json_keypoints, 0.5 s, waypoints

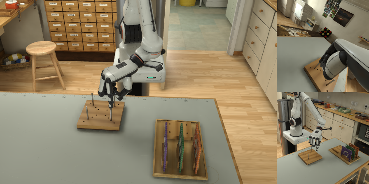R 569 -77 107, 23 -24 -94, 41 -85 32, 0, tips 30 63 114, 25 66 176, 9 62 106, -14 57 94, -31 55 85. Base. Camera 1461 37 772, -83 0 -56, 0 100 1
{"arm": {"points": [541.2, -48.1, 219.8, 565.0, -68.4, 103.5, 573.2, -85.5, 109.9], "thumb": [30.2, 62.6, 113.9], "index": [24.7, 66.1, 176.2], "middle": [8.7, 61.7, 105.6], "ring": [-14.3, 57.4, 94.0], "little": [-31.5, 55.3, 85.1]}, "base": [0.0, 0.0, 0.000]}

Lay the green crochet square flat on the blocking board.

{"arm": {"points": [541.2, -49.2, 223.9, 565.0, -69.3, 107.6, 573.2, -86.4, 113.9], "thumb": [30.1, 62.8, 114.0], "index": [24.7, 68.1, 177.2], "middle": [9.1, 61.4, 105.4], "ring": [-14.3, 57.2, 94.4], "little": [-31.9, 54.8, 85.3]}, "base": [-0.1, -0.1, 0.000]}
